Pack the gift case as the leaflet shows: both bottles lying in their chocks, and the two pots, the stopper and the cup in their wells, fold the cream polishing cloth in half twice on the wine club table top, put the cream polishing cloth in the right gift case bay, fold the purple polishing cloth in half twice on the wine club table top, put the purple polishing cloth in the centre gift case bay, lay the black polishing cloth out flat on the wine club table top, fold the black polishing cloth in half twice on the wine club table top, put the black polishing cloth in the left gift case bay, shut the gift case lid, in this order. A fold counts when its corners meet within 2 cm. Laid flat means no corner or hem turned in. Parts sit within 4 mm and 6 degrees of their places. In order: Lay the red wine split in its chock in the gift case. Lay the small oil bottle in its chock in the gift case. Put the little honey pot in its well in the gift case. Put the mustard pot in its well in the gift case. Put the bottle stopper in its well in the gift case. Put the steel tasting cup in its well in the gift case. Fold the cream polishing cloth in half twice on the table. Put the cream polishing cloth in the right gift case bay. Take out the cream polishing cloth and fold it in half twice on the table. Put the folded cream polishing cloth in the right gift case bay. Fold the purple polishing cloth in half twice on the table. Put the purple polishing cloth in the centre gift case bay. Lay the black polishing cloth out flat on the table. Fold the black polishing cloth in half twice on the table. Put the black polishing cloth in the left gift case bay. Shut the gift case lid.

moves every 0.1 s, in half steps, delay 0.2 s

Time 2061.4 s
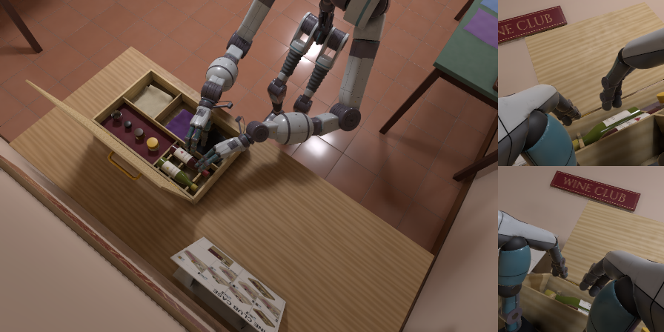C566 R467825414488572432462433436090t521503654i530613655m506613655e511836574 L480827395440575471552564557116t522510652i530374655m506374655e636818456

L494502495t500496501
L498500497t500494502
Lt500495501
hold
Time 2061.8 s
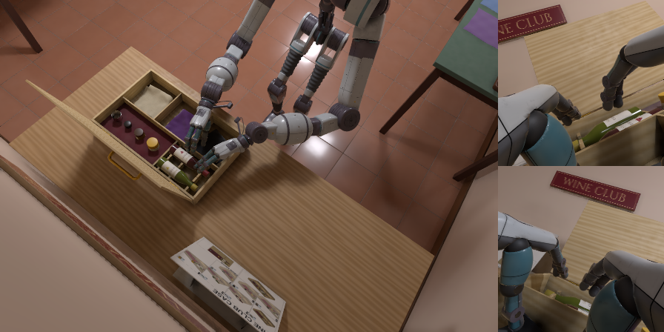C566 R467825414488572432462433436090t521503654i530613655m506613655e511836574 L479827394440575471552564557114t522508653i530374655m506374655e635818456

Lt500502500
Lt499505500
hold
Lt500503500
hold
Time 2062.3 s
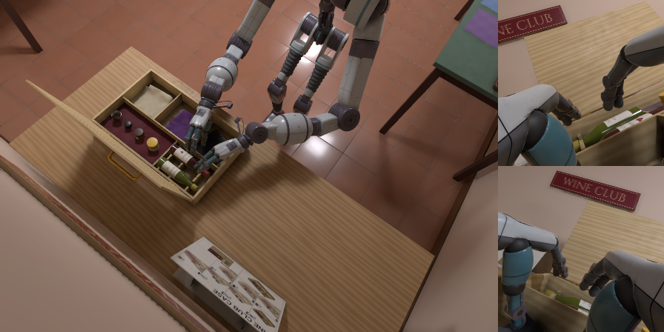C566 R467825414488572432462433436090t521503654i530613655m506613655e511836574 L479827393440575471552564557113t521507654i530374655m506374655e635818456

hold
Lt500501500
L499500498
hold
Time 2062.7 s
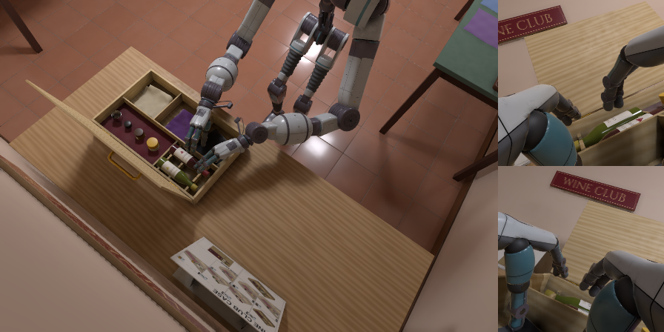C566 R467825414488572432462433436090t521503654i530613655m506613655e511836574 L479827393440575471552564557115t521509653i530374655m506374655e635818456

L499498498
hold
L500498500
hold
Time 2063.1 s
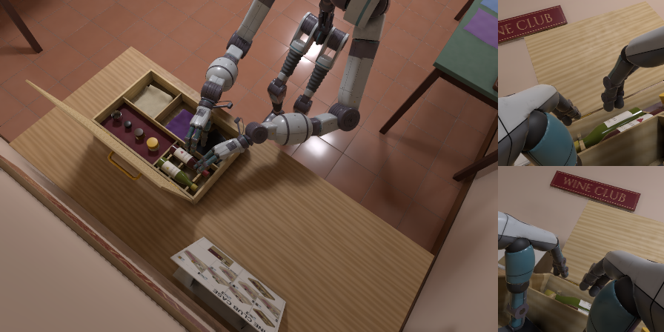C566 R467825414488572432462433436090t521503654i530613655m506613655e511836574 L479826393440575471552564557116t521510653i530374655m506374655e635818456

L500498500
L500498500
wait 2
R500496500 L500496500
R499492498502500499500 L500492500
R499488498 L501490502
